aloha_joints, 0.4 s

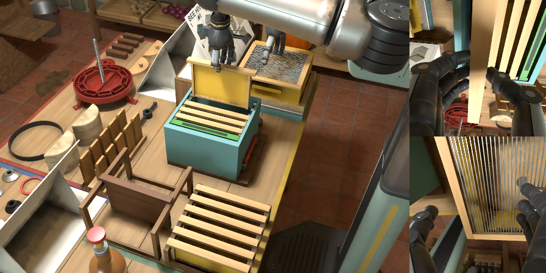R joints 93 73 -123 116 -55 -5 -136, 396 -345 244, 2 18 -98, -9 -98 -18, 110, tips 0 -65 145, 23 63 147, 0 63 147, -23 63 147. L joints 97 1 -107 84 -69 9 84, 505 -75 343, 0 -7 -100, 0 100 -7, 16, tips 0 18 144, 23 -16 146, 0 -16 146, -23 -16 146. Torso joints 940. Base. Camera 135 979 1084, 27 -67 -69, -93 -37 -1
[1.694, 0.010, -1.876, 1.472, -1.212, 0.151, 1.474, 0.13, 0.000, 0.018, 0.144, 0.023, -0.016, 0.146, 0.000, -0.016, 0.146, -0.023, -0.016, 0.146, 1.625, 1.273, -2.147, 2.027, -0.953, -0.083, -2.371, 0.87, 0.000, -0.065, 0.145, 0.023, 0.063, 0.147, 0.000, 0.063, 0.147, -0.023, 0.063, 0.147, 0.940, 0.000, 0.000, 0.000]

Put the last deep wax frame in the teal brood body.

[1.559, -0.031, -1.981, 1.374, -1.101, 0.062, 1.432, 0.01, 0.000, -0.001, 0.136, 0.023, -0.004, 0.141, 0.000, -0.004, 0.143, -0.023, -0.005, 0.142, 1.624, 1.273, -2.148, 2.027, -0.952, -0.084, -2.371, 0.87, 0.000, -0.065, 0.145, 0.023, 0.063, 0.147, 0.000, 0.063, 0.147, -0.023, 0.063, 0.147, 0.941, 0.000, 0.000, 0.000]
